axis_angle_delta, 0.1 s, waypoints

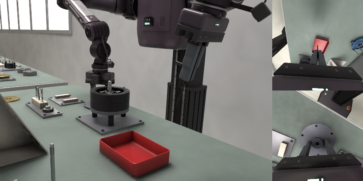R 329 -106 24, 0 0 -100, -51 86 0, 48. L 460 428 222, 4 -26 -97, 99 14 0, 5. Base. Camera 855 725 293, -64 -74 -22, -76 65 4

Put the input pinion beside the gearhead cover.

right position: 0.0 0.0 4.0; rotation: 0.92 -0.35 -0.19 0.2
left position: 0.0 0.0 0.0; rotation: 0.78 -0.01 -0.62 0.4; gripper: 0.0
base: 0.0 0.1 0.0
